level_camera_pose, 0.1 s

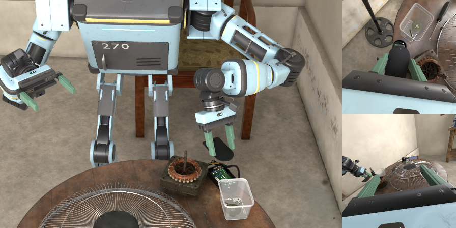R -307 867 1256, 66 7 -75, -75 4 -66, 110. L 177 1024 1236, 22 89 -40, -87 -1 -49, 57. Camera 1135, 2 59 81, 100 -3 0
R423717564566507425425504434110 L544756559522589460413499451057

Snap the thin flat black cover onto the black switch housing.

L548759554522589459413499451046
